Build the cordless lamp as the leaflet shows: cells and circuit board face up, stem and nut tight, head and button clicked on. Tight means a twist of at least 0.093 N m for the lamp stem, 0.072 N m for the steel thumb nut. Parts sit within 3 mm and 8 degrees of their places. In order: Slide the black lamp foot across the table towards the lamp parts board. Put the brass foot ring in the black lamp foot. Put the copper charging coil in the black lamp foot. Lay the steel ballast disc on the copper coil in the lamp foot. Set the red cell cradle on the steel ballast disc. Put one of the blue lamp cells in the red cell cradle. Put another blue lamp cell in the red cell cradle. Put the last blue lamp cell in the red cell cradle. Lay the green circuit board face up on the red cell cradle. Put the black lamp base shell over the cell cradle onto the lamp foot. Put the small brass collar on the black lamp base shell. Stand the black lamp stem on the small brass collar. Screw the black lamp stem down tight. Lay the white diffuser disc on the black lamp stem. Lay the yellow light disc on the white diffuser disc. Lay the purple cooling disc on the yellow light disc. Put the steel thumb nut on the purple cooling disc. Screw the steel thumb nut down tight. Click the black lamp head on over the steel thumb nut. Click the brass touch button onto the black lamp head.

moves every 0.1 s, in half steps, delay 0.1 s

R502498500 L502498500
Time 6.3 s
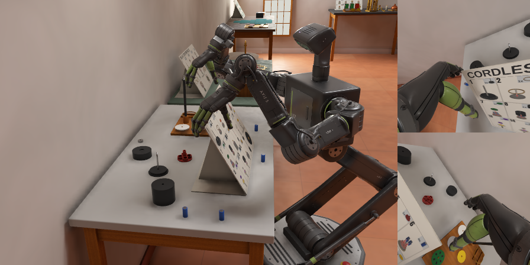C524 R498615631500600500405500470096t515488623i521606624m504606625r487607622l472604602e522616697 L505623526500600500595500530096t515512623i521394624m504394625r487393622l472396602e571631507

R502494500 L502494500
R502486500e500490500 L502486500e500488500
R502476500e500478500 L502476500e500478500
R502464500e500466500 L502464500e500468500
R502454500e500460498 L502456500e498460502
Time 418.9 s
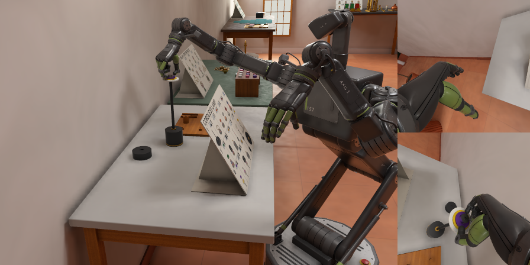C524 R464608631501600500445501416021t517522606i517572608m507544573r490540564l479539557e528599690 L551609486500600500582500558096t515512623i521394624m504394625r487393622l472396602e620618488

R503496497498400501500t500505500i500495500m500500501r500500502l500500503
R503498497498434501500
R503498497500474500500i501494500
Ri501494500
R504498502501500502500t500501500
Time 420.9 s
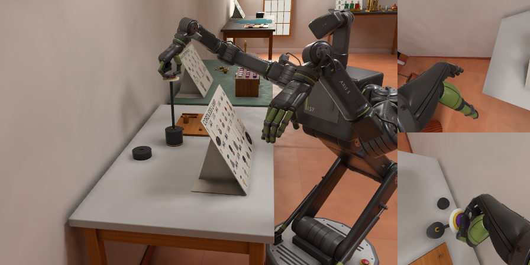C524 R465608631500600499410499456009t517529606i518564608m507544565r490540558l479540552e529599692 L551609486500600500582500558096t515512623i521394624m504394625r487393622l472396602e620618488

R504504502502598499500r500501499l500501499
R504504502502586499500m500501499
R504502502502568499500t501507497i502492497e488474463
R504500502503542500500t500503499i500497499
R504496502503516500500t500499500i500501500m500499501r500499500l500499501
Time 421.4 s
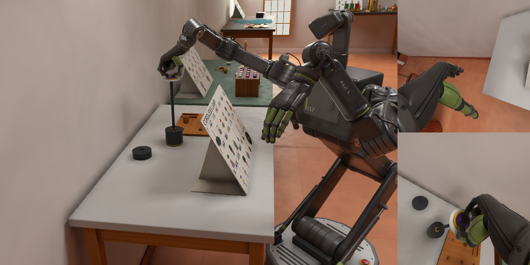C524 R465608631500600499404500529010t517529607i518563608m507545563r490541557l478541551e527592685 L551609486500600500582500558096t515512623i521394624m504394625r487393622l472396602e620618488

R501494502502466499500t500497501i499503500
R501494502500418497500t499494500i499505500
R503498503500394500500t499492501i499508499m500499504r500500502l500500502
R501500502498388501500t499496499m500500506r500501505l500500503e515530537
R499498498498386501500i500503500m500499507r500500505
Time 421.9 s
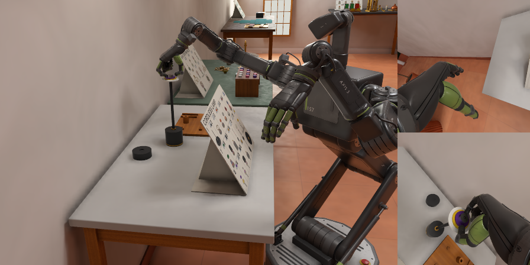C524 R465608632501600500403501474020t517522607i517571608m507543566r490540558l478540553e529596690 L551609486500600500582500558096t515512623i521394624m504394625r487393622l472396602e620618488

R499496496498392501500t501506499i501496500m500500508r500500507l501499506
R500496497498428501500t501505500i501490500
R502496499498472501500i501495500
Ri500495500
Rt500501500i500501500
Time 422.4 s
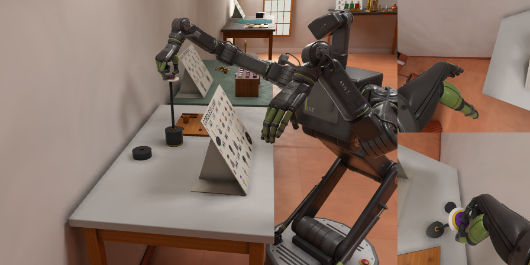C524 R464608631500600500437500422013t517527606i518566608m507543575r490540566l479539560e528599691 L551609486500600500582500558096t515512623i521394624m504394625r487393622l472396602e620618488

Rt500502500
Rt500503500i500501500
Rt500501499i500497499m500500499
Rt501508497i502490496m500500498r500500498l500500498
Rt502516492i504482491m500500497r500500497l500500497
Rt502521489i504479487m500500497l501500497
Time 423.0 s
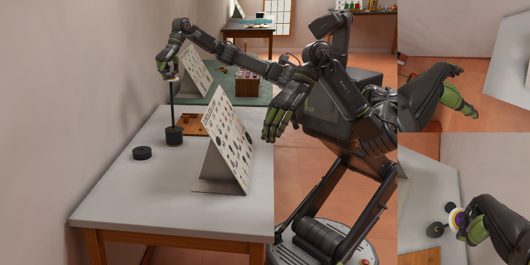C524 R464608632500600500437500422009t517530606i518564607m507543574r490540566l479539559e528599691 L551609486500600500582500558096t515512623i521394624m504394625r487393622l472396602e620618488

Rt502520490i503480488m500500497r500500497l501501497
R504498499500502500500m500500497r500500497
R504500499500522500500t502518490i502481489m500500497l500500498
R506502501500548500500t501515492i503483491m500500497r500500497l500500498
R507504502500574500500t501513493i503485492m500500497l500500498e510494512
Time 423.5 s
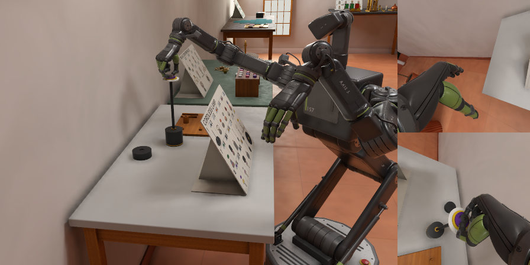C524 R464608631500600500432500426008t518531606i518564608m507543569r490540561l479540555e528599691 L551609486500600500582500558096t515512623i521394624m504394625r487393622l472396602e620618488

R507504502500594500500t501511494i503487493m500500497r500501497l500501498
R506506501502602499500t501510495i503488494m500500497l500501498
R504504499502602499500t501509496i502489495r500501498
R504504499500590500500m500501498l500501499
R506504501501570502500t500507497i500492497e489472465
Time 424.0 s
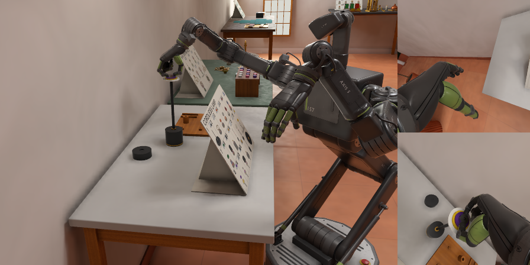C524 R465608632500600499400500498008t518531606i519564607m507543564r491541558l479541552e528595689 L551609486500600500582500558096t515512623i521394624m504394625r487393622l472396602e620618488

R504500502503544500500t500503499i501497499m500501500
R503496500502520499500t500499500i501501500m500499501r500500501l500499501
R503496500t500496501i501503500
R503494500500502500500t500494501i500505500
Rt499493500i499507500m500500504r500500502l500500502
